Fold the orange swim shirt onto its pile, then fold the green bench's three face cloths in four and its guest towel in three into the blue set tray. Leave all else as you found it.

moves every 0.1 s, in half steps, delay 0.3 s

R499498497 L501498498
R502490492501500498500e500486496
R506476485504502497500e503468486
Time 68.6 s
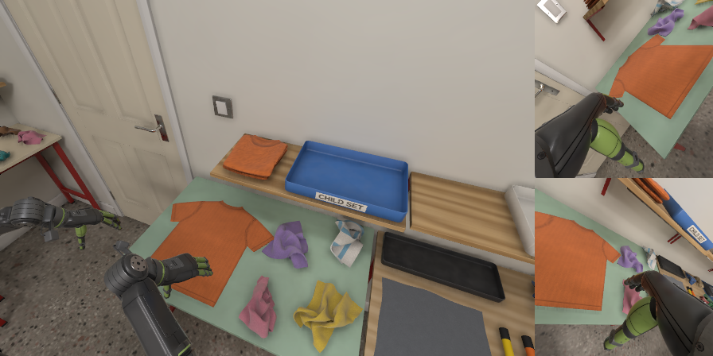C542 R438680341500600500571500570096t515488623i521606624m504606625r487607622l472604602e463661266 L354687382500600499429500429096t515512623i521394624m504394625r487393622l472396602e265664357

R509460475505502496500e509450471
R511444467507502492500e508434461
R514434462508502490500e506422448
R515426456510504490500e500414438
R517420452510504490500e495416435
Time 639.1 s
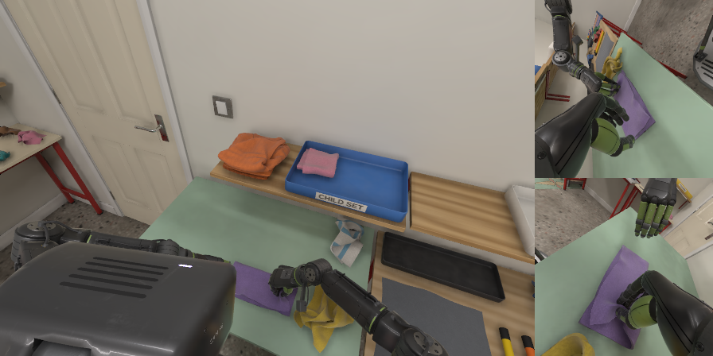C542 R507727353500600500407500538035t515522625i521572627m504573626r486573624l470575611e573659288 L454712360515591540406500534027t515474625i521433625m504433625r487432622l473430609e358636342

Rt500499500r501503499
hold
hold
hold
R498496499
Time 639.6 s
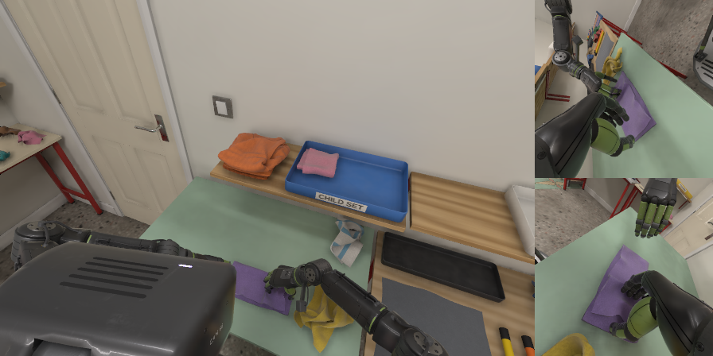C542 R507727353500600500407500538058t515510624i521583625m504583625r488584622l473586610e573659288 L454712360515591540406500534027t515474625i521433625m504433625r487432622l473430609e358636342

R496492500
R492488502501500498500
R490488501
R490488501
R495490502
R497494501
hold
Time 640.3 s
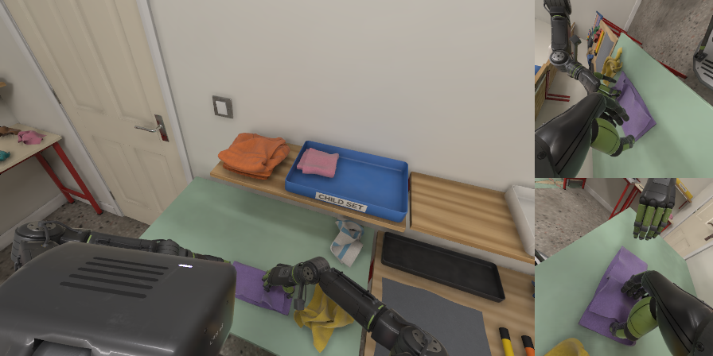C542 R505725354500600500407501538058t515510624i521583625m504583625r488584621l473586610e572659290 L454712360515591540406500534027t515474625i521433625m504433625r487432621l473430609e358636342

hold
hold
R503498495 L510506503494502503500
R504498493 L517512510488502505500
R508498490 L529518518482502508500
R509498489 L533524523476504510500
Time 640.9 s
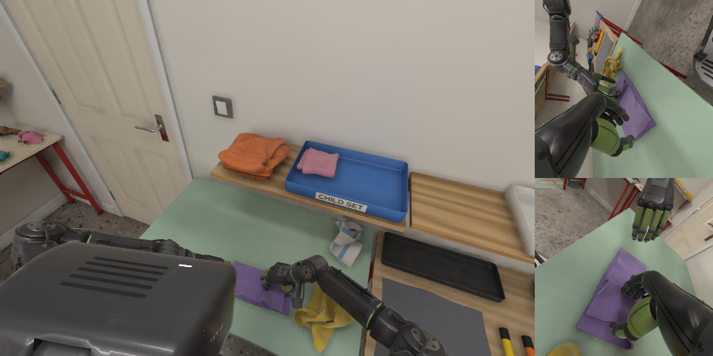C542 R504725354501600500407500538058t515510624i521583625m504583625r488584621l473586610e572658290 L455713360514591538406500535027t515474625i521433625m504433625r487432622l473430609e359636343

R509498489 L535526527474504510500
R507498488 L535528524474502510500
R508500486 L530530519472502509500
R510504487500502500500 L523534515475502509500
R509506489 L517532510480500507500
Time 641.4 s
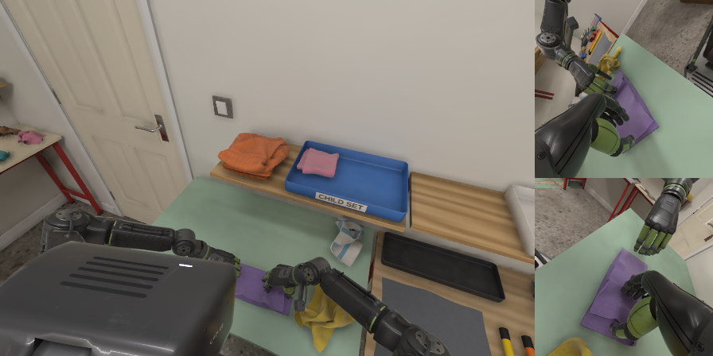C542 R506725352500600500407500538058t515510624i521583625m504583625r488584621l473586610e574658288 L462720365507598520407499537026t515474625i521433625m504433625r487432622l473430609e374638354

R506504490 L512524507485498506500
L506512501492500502500
L501502498497500501500
hold
hold
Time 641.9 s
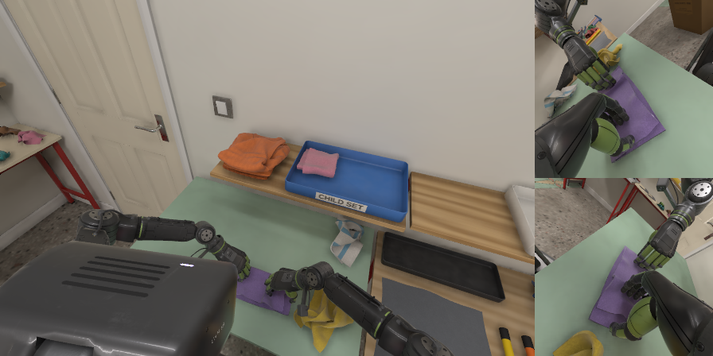C542 R508726349500600500408500539058t515510624i521583625m504583625r488584621l473586610e575658285 L467728368500600501407500538026t515474625i521433625m504433625r487432622l473430609e384644357

hold
L498504499
L498506499
hold
Lm499500500
hold
